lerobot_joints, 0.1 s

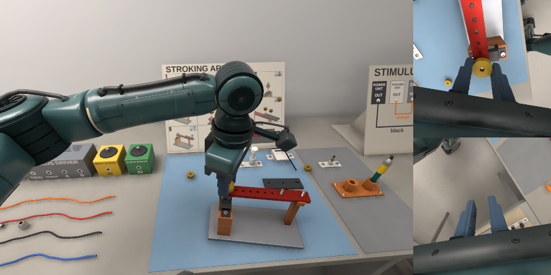R joints 55 135 -33 137 -52 91 -49, 179 -396 1079, -1 0 -100, 89 -45 -1, 20. L joints 92 2 -81 95 92 -99 -30, 363 -76 988, 0 0 -100, -83 56 0, 29. Torso joints 360. Base. Head -6 37. Camera 116 -9 1302, 79 -8 -60, -10 -100 0
{"right_j1.pos": 55.0, "right_j2.pos": 135.2, "right_j3.pos": -33.5, "right_j4.pos": 137.0, "right_j5.pos": -51.9, "right_j6.pos": 91.3, "right_j7.pos": -48.7, "right_grip.pos": 18, "left_j1.pos": 91.5, "left_j2.pos": 2.1, "left_j3.pos": -80.5, "left_j4.pos": 95.1, "left_j5.pos": 92.3, "left_j6.pos": -99.3, "left_j7.pos": -30.5, "left_grip.pos": 26, "t1.pos": 359.8, "forward.pos": 0.0, "left.pos": 0.0, "turn_left.pos": 0.0, "pan.pos": -5.7, "tilt.pos": 37.2}

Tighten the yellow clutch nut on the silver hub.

{"right_j1.pos": 55.0, "right_j2.pos": 135.2, "right_j3.pos": -33.6, "right_j4.pos": 137.0, "right_j5.pos": -52.0, "right_j6.pos": 91.2, "right_j7.pos": -48.7, "right_grip.pos": 18, "left_j1.pos": 91.0, "left_j2.pos": 2.0, "left_j3.pos": -80.1, "left_j4.pos": 95.1, "left_j5.pos": 91.9, "left_j6.pos": -99.7, "left_j7.pos": -58.5, "left_grip.pos": 0, "t1.pos": 360.1, "forward.pos": 0.0, "left.pos": 0.0, "turn_left.pos": 0.0, "pan.pos": -5.8, "tilt.pos": 37.2}
